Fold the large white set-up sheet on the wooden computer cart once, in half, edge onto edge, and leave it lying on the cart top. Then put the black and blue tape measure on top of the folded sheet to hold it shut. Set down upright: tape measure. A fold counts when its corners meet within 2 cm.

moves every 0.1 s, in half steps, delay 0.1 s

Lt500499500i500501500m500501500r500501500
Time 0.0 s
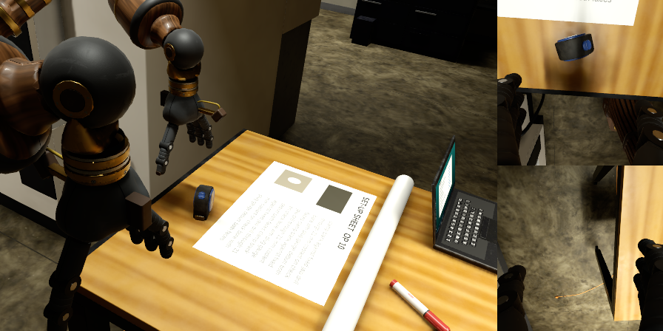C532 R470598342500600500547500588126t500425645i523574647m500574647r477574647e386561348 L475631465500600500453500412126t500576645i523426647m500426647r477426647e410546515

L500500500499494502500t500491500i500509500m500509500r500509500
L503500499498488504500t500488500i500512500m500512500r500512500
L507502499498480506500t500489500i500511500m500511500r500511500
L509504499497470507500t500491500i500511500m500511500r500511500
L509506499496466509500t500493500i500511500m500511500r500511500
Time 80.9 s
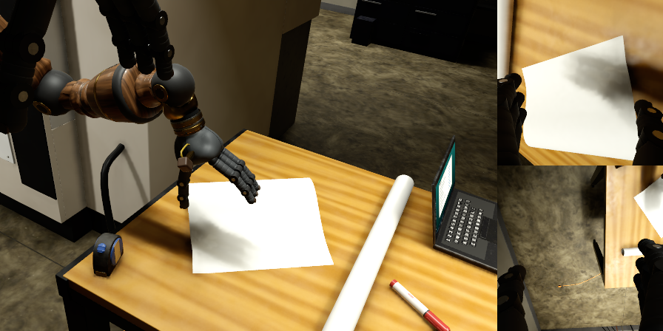C532 R470539342500600500547500588126t500425645i523574647m500574647r477574647e386502348 L498634433536593489409537515126t500575645i523426647m500426647r477426647e407606479

L533500529505488515500
L532500531505488515500
L531500530503488514500
L528502531502488516500
L528502531502486516500
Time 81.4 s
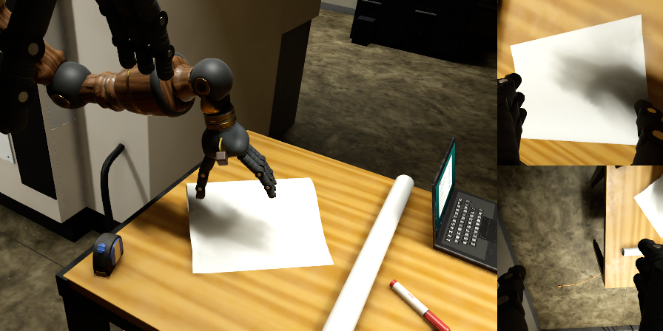C532 R470539342500600500547500588126t500425645i523574647m500574647r477574647e386502348 L506635442523597495403523505126t500575645i523426647m500426647r477426647e417599475

L529502530503486514500
L527502529503488514500
L524504530503488514500
L522506531503486514500
L521508533503486514500
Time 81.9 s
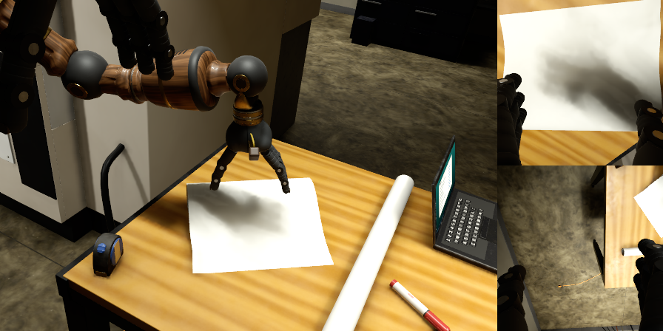C532 R470539342500600500547500588126t500425645i523574647m500574647r477574647e386502348 L514636450509600499401508493126t500575645i523426647m500426647r477426647e427590470

L521512533502486512500
L516514529501488507500
L509512521500492504500
L503504512502496501500
hold
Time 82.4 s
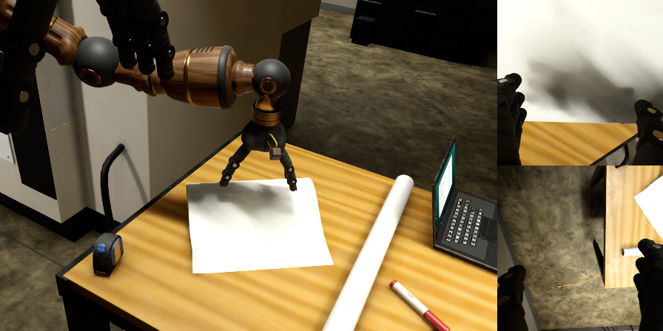C532 R470539342500600500547500588126t500425645i523574647m500574647r477574647e386502348 L518640457500600500402500483126t500575645i523426647m500426647r477426647e433583468

hold
hold
L500516500500498500500
L502532501
L502540501
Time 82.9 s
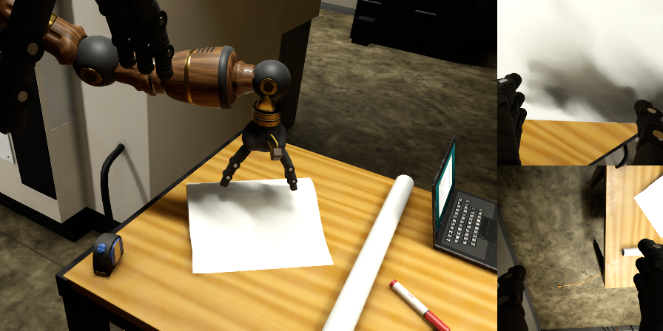C532 R469539342500600500547500588126t500425645i523574647m500574647r477574647e386502348 L518642458500600501402500482126t500575645i523426647m500426647r477426647e433583467

L500540500
L498542499
L498538506
L496524524
L492514544
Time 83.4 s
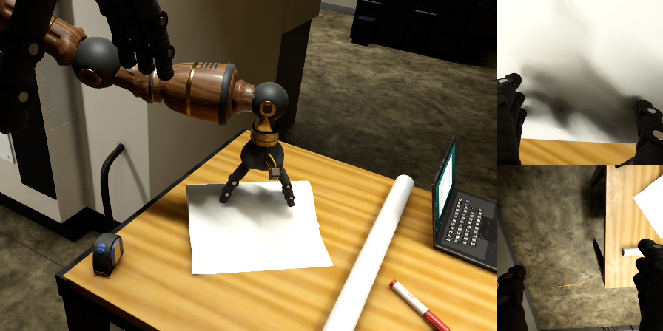C532 R470539342500600500547500588126t500425645i523574647m500574647r477574647e386502348 L518653459500600500402500482126t500575645i523426647m500426647r477426647e433583466

L490506554
L490504554
L490502554500498500500
L491502553
L489502552
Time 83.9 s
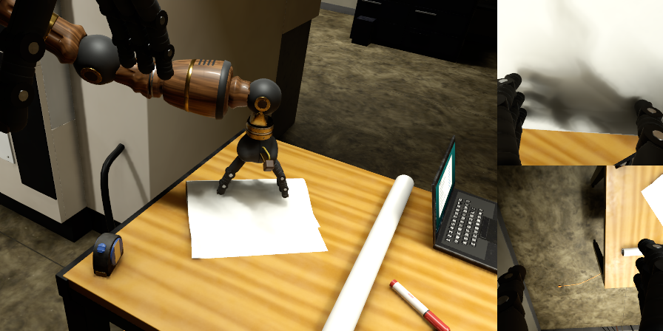C532 R469539342500600500547500588126t500425645i523574647m500574647r477574647e386502348 L515654473500600501402500481126t500575645i523426647m500426647r477426647e430585476

L491502553
L490502554
L491502553
L491502542500498500500
L494502526
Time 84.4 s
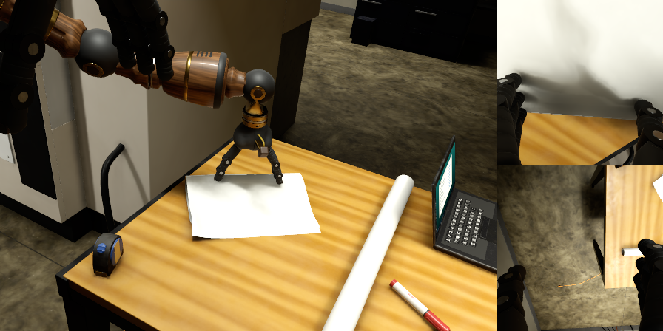C532 R470539342500600500547500588126t500425645i523574647m500574647r477574647e386502348 L513655487500600501402500481126t500575645i523426647m500426647r477426647e428584484

L496500514
L498498504
L500498500
hold
hold
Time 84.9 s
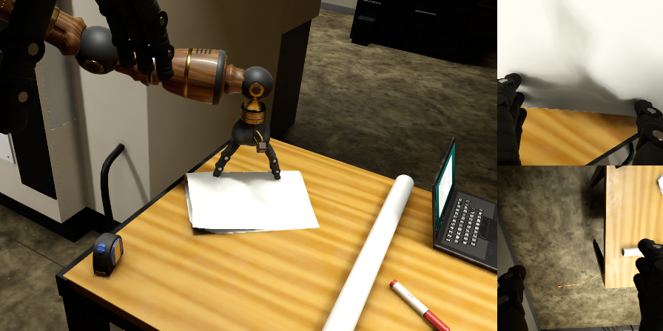C532 R470539342500600500547500588126t500425645i523574647m500574647r477574647e386502348 L512655490500600501402500480126t500575645i523426647m500426647r477426647e428584485

hold
L500506500
L499514502
L499522502
L500526504
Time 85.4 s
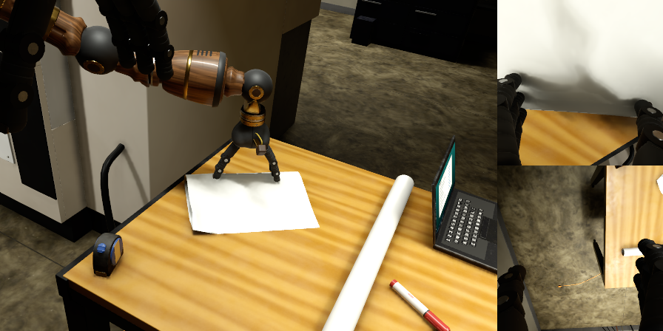C532 R469539342500600500547500588126t500425645i523574647m500574647r477574647e386502348 L512658490500600501402500480126t500575645i523426647m500426647r477426647e428584484

L500528504
L499526502
L500518500
L500512500
L500506500
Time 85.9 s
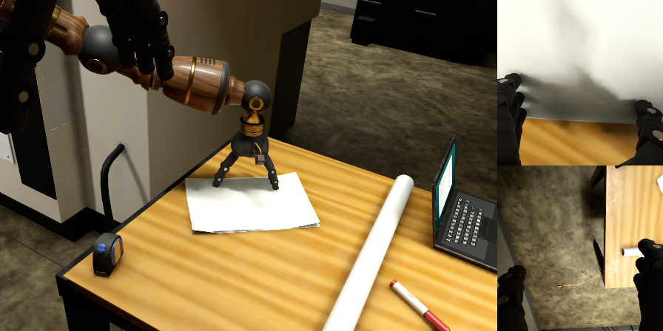C532 R469539342500600500547500588126t500425645i523574647m500574647r477574647e386502348 L513664491500600501402500480126t500576645i523426647m500426647r477426647e431582480

hold
hold
hold
L493504486r500499500
L484504471
L473504456
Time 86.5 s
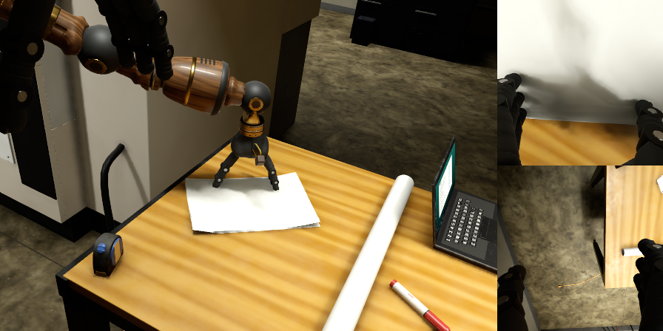C532 R469539342500600500547500588126t500425645i523574647m500574647r477574647e386502348 L512664490500600501402500480126t500576645i523426647m500426647r477426647e430583481

L468506447i500501500
L466506442
L468506443r500501500
L475506452
L481506468
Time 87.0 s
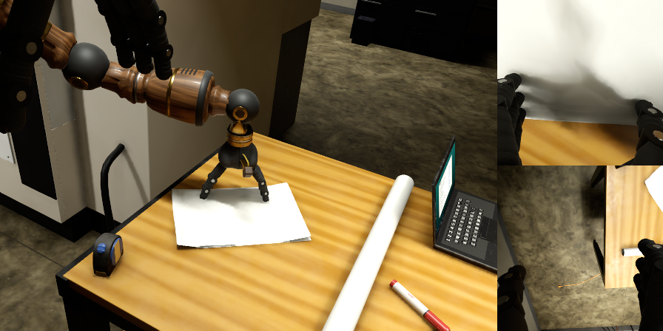C532 R469539342500600500547500588126t500425645i523574647m500574647r477574647e386502348 L504664475500600501402500480126t500576645i523426646m500426646r477426647e419595483

L488506482t500499501
hold
Lm500499500
hold
L498504499
L498492499
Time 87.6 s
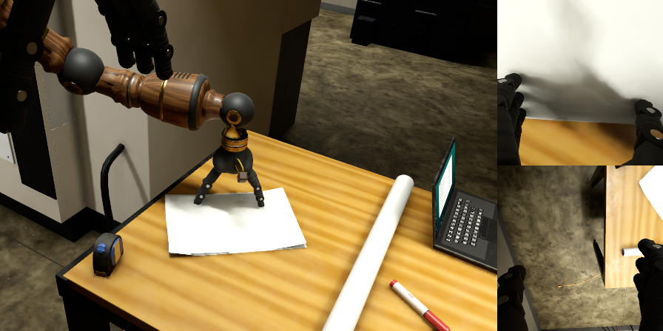C532 R469539342500600500547500588126t500425645i523574647m500574647r477574647e386502348 L503664472500600501402500480126t500576645i523426646m500426646r477426646e418596482

L498476499
L499456502m500501500
L502446505t500500499
L514456523
L527474540500498500500
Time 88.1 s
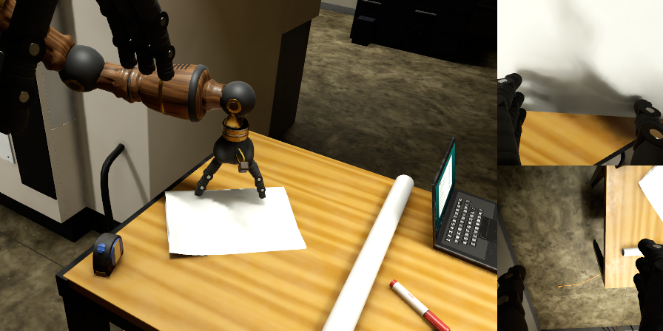C532 R469539342500600500547500588126t500425645i523574647m500574647r477574647e386502348 L503655473500600501402500480126t500575645i523426646m500426647r477426647e419594486

L529498540t500501500
L524518532500498500500
L514530519
L504532506
L498534499
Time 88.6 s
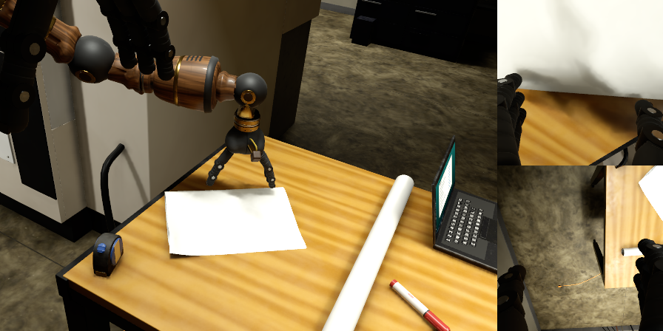C532 R470539342500600500547500588126t500425645i523574647m500574647r477574647e386502348 L509658481500600500402500479126t500576645i523426646m500426647r477426647e424589484

L498534499
L500526500
L500518500
L500510500
L498504499i500499500
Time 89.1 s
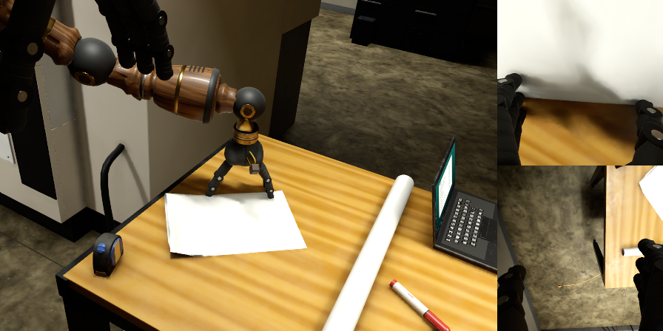C532 R469539342500600500547500588126t500425645i523574647m500574647r477574647e386502348 L509664481500600501402500479126t500577645i523427647m500427647r477426647e425589481

L498492499m500499500
L498476499t500499500
L496456500
L486446498
L459460494
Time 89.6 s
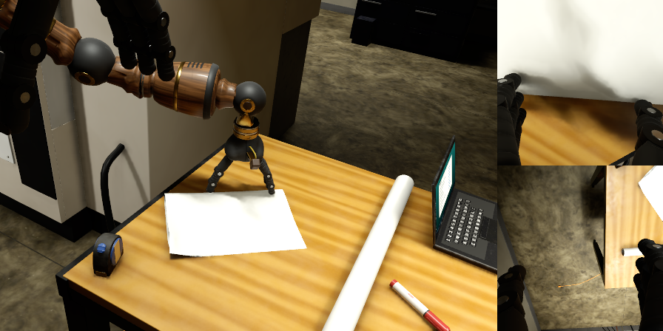C532 R470539342500600500547500588126t500425645i523574647m500574647r477574647e386502348 L508658481500600501402500479126t500575645i523425646m500426646r477426647e422590486

L434482487
L424500485
L430510486497500501500
L456522490
L483532495
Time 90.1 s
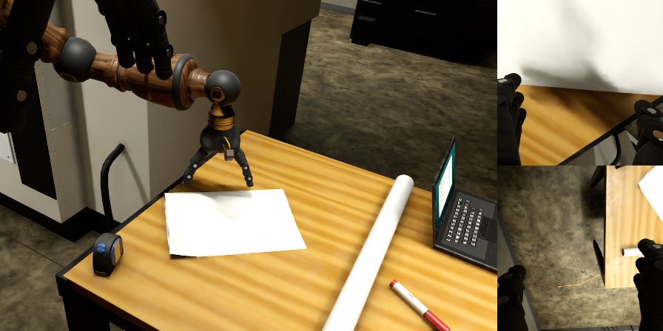C532 R469539342500600500547500588126t500425645i523574647m500574647r477574647e386502348 L492656478501600501402501479126t500575645i523425646m500426647r477426647e408596499

L496538498
L498538499
L500528500
L499518502
hold
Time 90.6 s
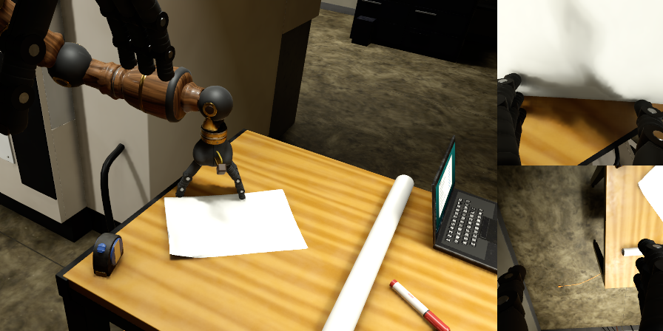C532 R470539342500600500547500588126t500425645i523574647m500574647r477574647e386502348 L491664477500600500402500479126t500576645i523425646m500426647r477426647e407598496

L497508501
Li500501500
Lm500501500
hold
L497504501t500495500i500505500m500504500r500504500
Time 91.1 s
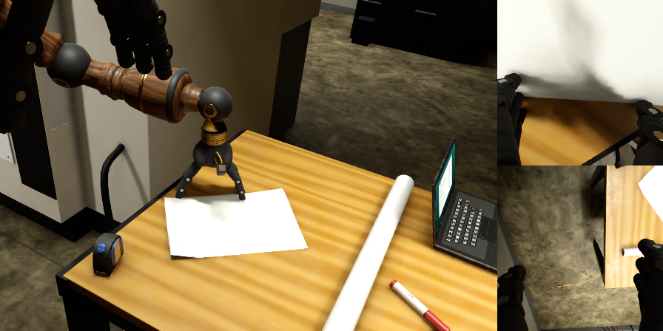C532 R469539342500600500547500588126t500425645i523574647m500574647r477574647e386502348 L491664477500600500402500479126t500576644i523426646m500426646r477426647e407598496

L497490501t500487500i500513500m500513500r500512500
L496470500i500513500r500512500
L483442499502500501500t500489500i500512500m500512500r500511500
L468422493504504502500t500492500i500512500m500511500r500511500
L453428467499510502500t500494500i500512500m500512500r500511500
